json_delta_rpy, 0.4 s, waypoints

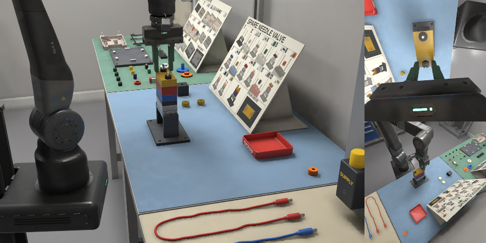R 359 133 196, 0 0 -100, -98 -20 0, 32. Base. Camera 363 -1150 598, 3 91 -41, 100 -4 -1

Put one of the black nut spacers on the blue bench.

{"arm": {"position": {"x": -0.2, "y": -0.4, "z": -0.1}, "rotation": {"roll": 0.0, "pitch": 0.1, "yaw": 0.0}, "grip": 0.24}, "base": {"forward": 0.0, "left": 0.1, "turn_left": 0.0}}
